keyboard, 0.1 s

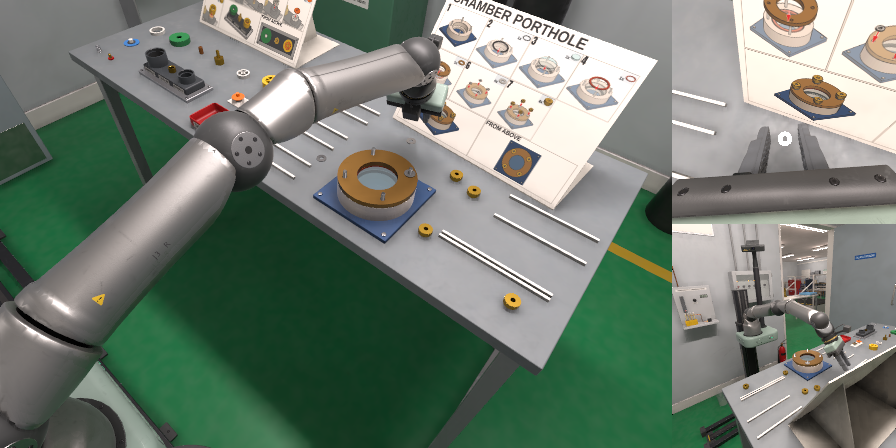R 188 543 781, 21 83 53, 93 0 -36, 31. Base. Camera 621, 2 76 65, 100 -2 0

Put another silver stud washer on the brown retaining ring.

> f1 w1
